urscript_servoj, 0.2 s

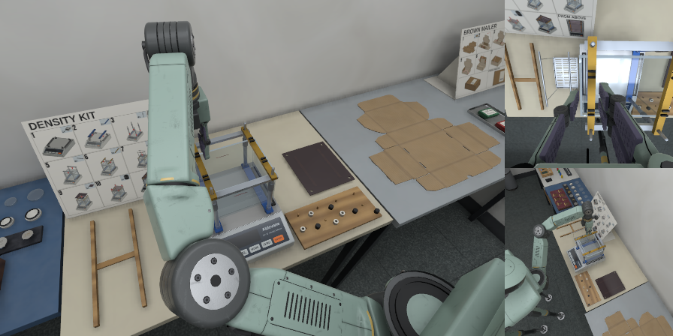R joints -53 117 73 75 66 112 -17, 742 86 1101, 0 0 -100, -25 -97 0, 30. Torso joints 607. Base. Camera 325 251 1542, 50 -41 -76, -62 -79 1
servoj([-0.9200, 2.0494, 1.2739, 1.3104, 1.1486, 1.9471, -0.2885])
rq_move(190)
set_torso([0.607])
set_base([0.000, 0.000, 0.0000])

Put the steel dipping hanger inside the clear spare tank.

servoj([-0.9457, 2.0441, 1.2770, 1.2681, 1.1696, 1.9610, -0.2175])
rq_move(105)
